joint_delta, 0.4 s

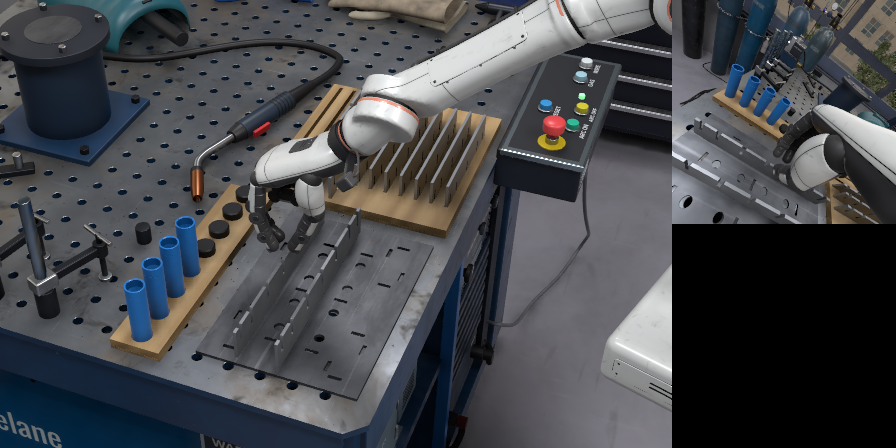R joints -29 22 104 -24 17 25, 650 331 86, 4 6 -100, 95 30 5, 10, tips 21 51 176, 34 81 178, 9 82 178, -14 58 91, -30 54 81. Torso joints 542. Base. Camera -189 1246 1129, 49 -60 -63, -78 -63 0

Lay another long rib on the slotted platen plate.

R587497469696543218501t500500501i500501500m500500500r500499503l500501503 B500500500
